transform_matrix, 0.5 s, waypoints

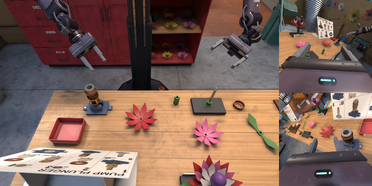R 377 -205 225, 66 56 -51, 37 -83 -42, 55. L 365 348 208, 55 -83 -7, -80 -55 26, 110. Base. Camera 927 -45 678, -64 1 -77, 6 100 -4
right matrix: 0.658 0.371 0.655 0.377 -0.088 -0.827 0.555 -0.205 0.748 -0.423 -0.512 0.225; gripper: 0.055
left matrix: 0.251 -0.797 0.550 0.365 0.085 -0.548 -0.832 0.348 0.964 0.256 -0.069 0.208; gripper: 0.110
base: 0.000 0.000 0.000

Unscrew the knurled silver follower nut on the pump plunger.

right matrix: 0.803 0.035 0.594 0.399 -0.230 -0.902 0.364 -0.217 0.549 -0.429 -0.717 0.219
left matrix: 0.250 -0.797 0.550 0.365 0.085 -0.548 -0.832 0.348 0.964 0.255 -0.070 0.208
